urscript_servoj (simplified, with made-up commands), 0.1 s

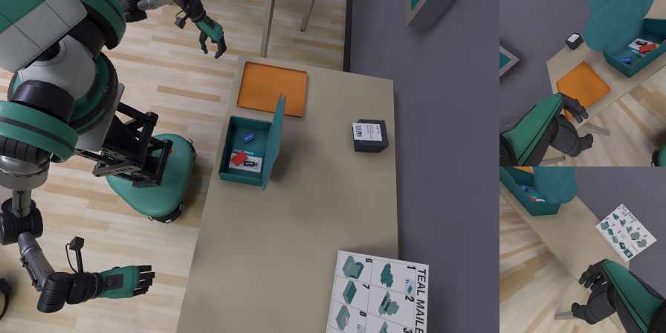R joints -20 38 57 120 73 -90 -29, 323 -492 931, 1 0 -100, 96 27 1, 38, tips 15 20 125, 21 73 125, 4 73 125, -12 74 122, -28 76 109. L joints -8 50 30 137 60 -93 20, 370 333 955, -11 -6 -99, -99 6 11, 28, tips 15 -25 124, 23 -68 125, 6 -68 125, -10 -41 66, -21 -39 59. Torso joints 246. Base. Camera 601 -392 1756, 0 33 -94, 99 16 5
right: servoj([-0.3530, 0.6584, 0.9984, 2.0902, 1.2797, -1.5641, -0.4981])
right: rq_move(155)
right: set_thumb([0.015, 0.020, 0.125])
right: set_index([0.021, 0.073, 0.125])
right: set_middle([0.004, 0.073, 0.125])
right: set_ring([-0.012, 0.074, 0.122])
right: set_little([-0.028, 0.076, 0.109])
left: servoj([-0.1458, 0.8700, 0.5276, 2.3915, 1.0464, -1.6305, 0.3438])
left: rq_move(179)
left: set_thumb([0.015, -0.025, 0.124])
left: set_index([0.023, -0.068, 0.125])
left: set_middle([0.006, -0.068, 0.125])
left: set_ring([-0.010, -0.041, 0.066])
left: set_little([-0.021, -0.039, 0.059])
set_torso([0.246])
set_base([0.000, 0.000, 0.0000])

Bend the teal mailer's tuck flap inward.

right: servoj([-0.3539, 0.6570, 1.0004, 2.0917, 1.2804, -1.5650, -0.4985])
right: rq_move(151)
right: set_thumb([0.015, 0.018, 0.125])
right: set_index([0.021, 0.076, 0.126])
right: set_middle([0.004, 0.074, 0.126])
right: set_ring([-0.012, 0.073, 0.121])
left: servoj([-0.1475, 0.8684, 0.5304, 2.3933, 1.0470, -1.6316, 0.3431])
left: rq_move(180)
left: set_ring([-0.010, -0.041, 0.065])
